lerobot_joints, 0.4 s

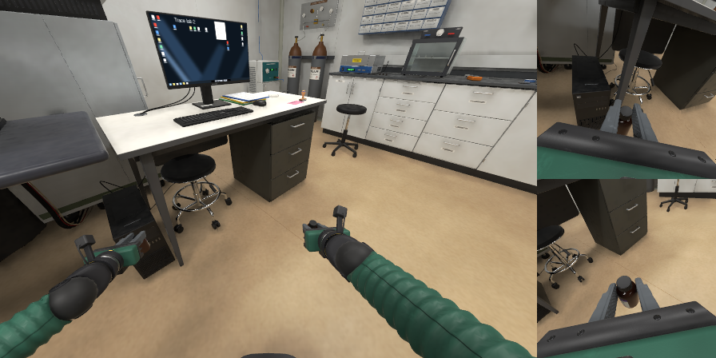R joints -21 -14 -11 133 -38 10 39, 516 -144 185, 81 7 -59, 8 -100 0, 35. L joints 116 60 104 134 -121 34 73, 504 440 154, 88 23 -42, 25 -97 0, 23. Torso joints 36. Base. Head 0 34. Camera 120 1 652, 82 0 -57, 0 -100 0
{"right_j1.pos": -20.6, "right_j2.pos": -14.5, "right_j3.pos": -10.7, "right_j4.pos": 132.6, "right_j5.pos": -38.4, "right_j6.pos": 9.7, "right_j7.pos": 39.1, "right_grip.pos": 32, "left_j1.pos": 116.3, "left_j2.pos": 59.7, "left_j3.pos": 104.2, "left_j4.pos": 134.2, "left_j5.pos": -120.7, "left_j6.pos": 34.1, "left_j7.pos": 72.9, "left_grip.pos": 21, "t1.pos": 36.2, "forward.pos": 0.0, "left.pos": 0.0, "turn_left.pos": 0.0, "pan.pos": -0.1, "tilt.pos": 34.4}

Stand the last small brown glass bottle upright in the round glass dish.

{"right_j1.pos": -19.9, "right_j2.pos": -14.4, "right_j3.pos": -10.1, "right_j4.pos": 132.9, "right_j5.pos": -38.6, "right_j6.pos": 9.3, "right_j7.pos": 39.4, "right_grip.pos": 26, "left_j1.pos": 116.3, "left_j2.pos": 59.9, "left_j3.pos": 103.9, "left_j4.pos": 134.4, "left_j5.pos": -121.5, "left_j6.pos": 34.1, "left_j7.pos": 73.2, "left_grip.pos": 15, "t1.pos": 77.5, "forward.pos": 0.0, "left.pos": 0.0, "turn_left.pos": 0.0, "pan.pos": -0.1, "tilt.pos": 34.4}
